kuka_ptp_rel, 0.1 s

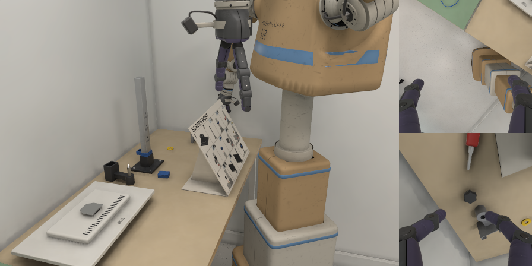R joints 22 79 -126 72 24 0 66, 52 -656 876, 18 -11 -98, 83 55 10, 60, tips 0 -39 146, 0 38 146. L joints -26 146 27 113 -55 38 -117, 351 347 1290, 0 0 -100, 0 -100 0, 126, tips 0 75 146, 0 -74 147. Torso joints 727. Base. Camera 558 925 1447, -23 -91 -36, -97 25 -3

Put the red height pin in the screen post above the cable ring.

R: PTP_REL {A1 -7.31, A2 -0.78, A3 5.77, A4 0.86, A5 1.83, A6 -1.73, A7 -0.62}
R: GRIP(60.2)
L: PTP_REL {A1 -0.10, A2 -0.03, A3 0.00, A4 0.05, A5 0.06, A6 -0.13, A7 0.06}
